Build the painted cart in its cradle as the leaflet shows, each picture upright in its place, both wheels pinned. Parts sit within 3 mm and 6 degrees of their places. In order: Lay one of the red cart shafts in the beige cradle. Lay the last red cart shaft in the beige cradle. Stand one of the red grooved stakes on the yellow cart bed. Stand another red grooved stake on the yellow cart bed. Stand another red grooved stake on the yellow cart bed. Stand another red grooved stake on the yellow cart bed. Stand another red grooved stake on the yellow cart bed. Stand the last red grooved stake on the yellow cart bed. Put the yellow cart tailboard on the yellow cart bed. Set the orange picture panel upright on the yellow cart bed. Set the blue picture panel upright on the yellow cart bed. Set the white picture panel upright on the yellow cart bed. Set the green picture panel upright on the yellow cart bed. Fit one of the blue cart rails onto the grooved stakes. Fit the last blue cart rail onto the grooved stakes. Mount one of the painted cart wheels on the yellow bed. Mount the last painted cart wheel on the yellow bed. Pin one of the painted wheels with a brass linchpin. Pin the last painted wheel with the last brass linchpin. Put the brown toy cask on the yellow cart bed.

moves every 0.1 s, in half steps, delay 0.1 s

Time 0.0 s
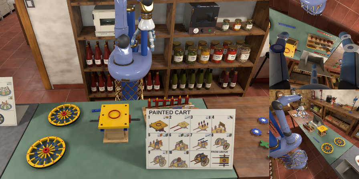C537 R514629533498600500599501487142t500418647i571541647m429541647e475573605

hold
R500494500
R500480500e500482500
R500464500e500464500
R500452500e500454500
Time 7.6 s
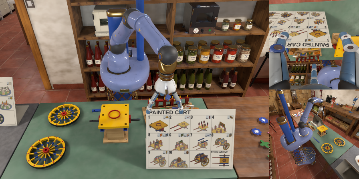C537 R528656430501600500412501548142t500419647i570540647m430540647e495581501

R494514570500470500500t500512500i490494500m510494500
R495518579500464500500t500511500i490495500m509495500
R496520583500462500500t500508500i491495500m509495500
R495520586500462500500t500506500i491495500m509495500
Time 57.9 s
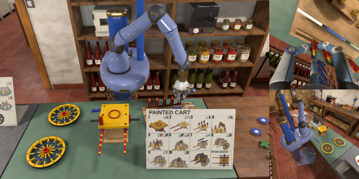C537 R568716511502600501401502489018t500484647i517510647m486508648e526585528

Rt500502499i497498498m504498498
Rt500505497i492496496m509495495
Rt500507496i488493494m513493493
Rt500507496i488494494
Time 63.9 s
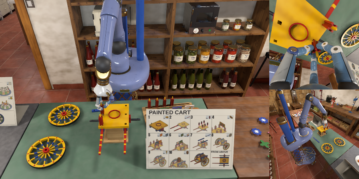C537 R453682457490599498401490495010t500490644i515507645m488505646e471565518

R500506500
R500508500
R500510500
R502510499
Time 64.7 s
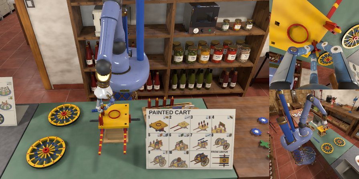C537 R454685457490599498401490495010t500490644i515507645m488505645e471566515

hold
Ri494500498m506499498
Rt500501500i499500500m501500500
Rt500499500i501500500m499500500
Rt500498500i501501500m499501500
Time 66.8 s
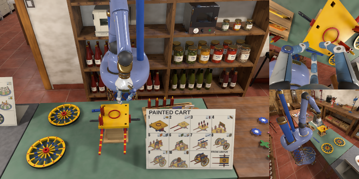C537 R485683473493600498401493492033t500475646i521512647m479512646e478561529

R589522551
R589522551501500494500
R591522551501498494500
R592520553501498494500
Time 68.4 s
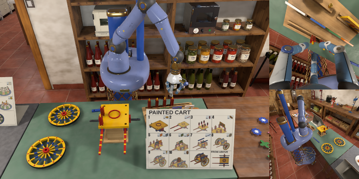C537 R555704509501600500401501489033t500475646i521512647m479512646e514574530

hold
hold
R499500498502500499500
R500500500
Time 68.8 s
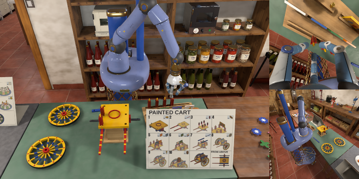C537 R555704509501600501401501489033t500475646i521512647m479512646e515575529

hold
R499512503
R499534503
R501546502
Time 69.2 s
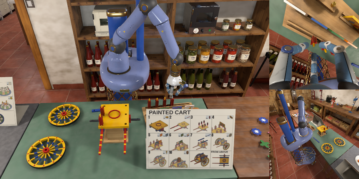C537 R555709510501600501401501489033t500475646i521512647m479512646e517576528

R501544502
R499534503
R499524503499498498500
R498514501
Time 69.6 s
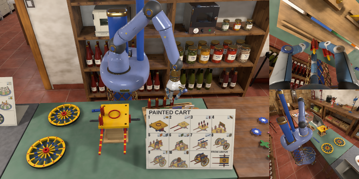C537 R555716510501600501401502488033t500475646i521512647m479512646e521581527

R498506501500500500500
hold
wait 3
Rt500504500i496498500m503498500
hold
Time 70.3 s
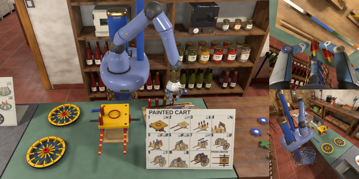C537 R555716510501600501401501488033t500475646i521512647m479512646e522582526

Rt500504500i496498500m503498500
Rt500504500i495497500m503498500
Rt500504500m503498500
Rt500504500i495497500m504498500
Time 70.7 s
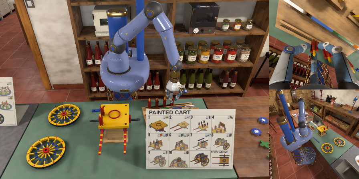C537 R555716510501600501401501488023t500481646i516509647m482510646e522581526

Rt500504500i495497499m504498500
Rt500504500i499500499m500501500
Rt500502500m499501500
Rt500502499i494497498m505497498
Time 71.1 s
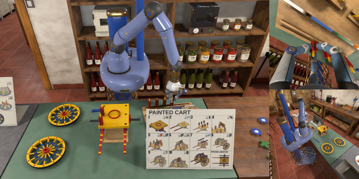C537 R555716510501600501401501488019t500485647i515508647m483510647e522581526

Rt500504497i489494495m511494495
Rt500507496i487493493m514492493
Ri488494494m513494494
R502498499i488495494
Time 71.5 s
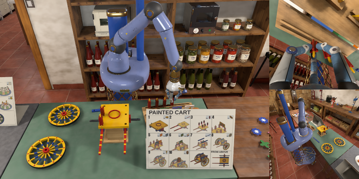C537 R555716510501600501401501488015t500486645i513506646m484507646e522582526

Rm512496495
hold
R497492499m512497495
R498480501e486486500
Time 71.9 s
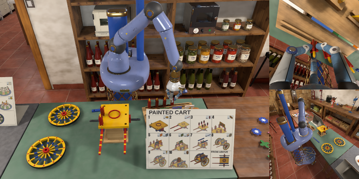C537 R555716510501600501401501488015t500486645i513506646m484507646e521581527

R498466501e478478502
R497458499e472474508
R498464501t500505498i487496495
R500482500
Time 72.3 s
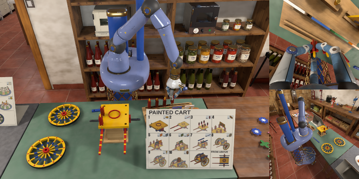C537 R555709510502600501401502488015t500486645i514506646m484508646e516576528

hold
hold
Ri486496493m513497494
R495486496
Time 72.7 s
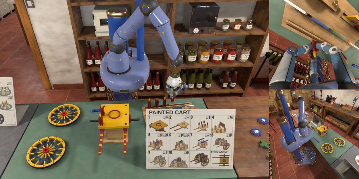C537 R555708510501600501401502488015t500486645i514507647m485508646e516576528

R486466490
R469454477
R448454459499502503500
R429456448
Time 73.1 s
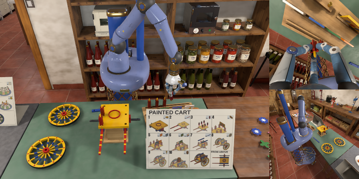C537 R550701507502600501401502488014t500487645i513507647m485508646e508571529

R420454444
R418454445499502503500
R421454441
R423458442500502504500
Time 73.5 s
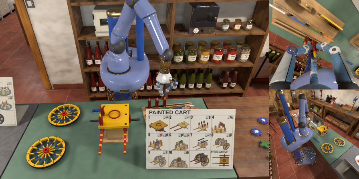C537 R533691495501600500401501490014t500487645i513507647m485508646e494564529

R416460444
R411464449499502503500t500504498i486497493
R411468452499502503500
R408472459499502503500
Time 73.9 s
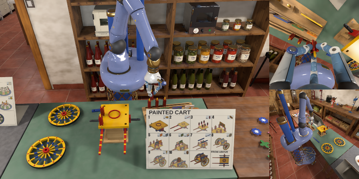C537 R515683485499600500400499491014t500487645i513507647m485508646e484561532

R406474467499502506500
R402476472
R399480471499502503500
R399486474499504503500
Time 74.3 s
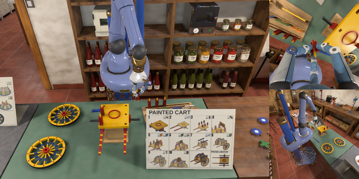C537 R494677478498600500400498492014t500487645i513507647m485508646e477559535

R397492479t500503499m513497494
R395494483500502504500
R394490486
R395488488498502504500t500503499i485497493
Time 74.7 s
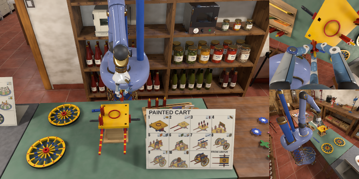C537 R472675475496600500400497494014t500487645i513507647m485508646e472559535

R397492489498502504500
R418508490m513498494
R451530493
R479534497t500502499
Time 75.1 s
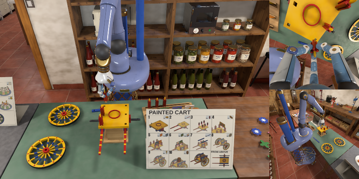C537 R453676473496600500400496495015t500487646i513507647m485508646e469560532

R494518499499500503500
hold
hold
Ri485498493
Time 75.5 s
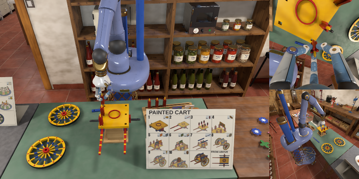C537 R451679473494600500400494495015t500487646i513507647m485508646e469560530

hold
R501500502
R502502503499502498500i485497493
R503506505500504496500
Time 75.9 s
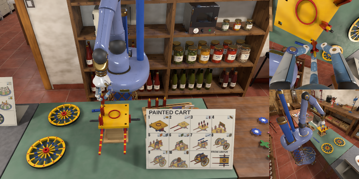C537 R451679473494600500400494496015t500487646i513507647m484508646e469560530

R503508505
R502508503
R501506502499500498500m514498494
R500504500
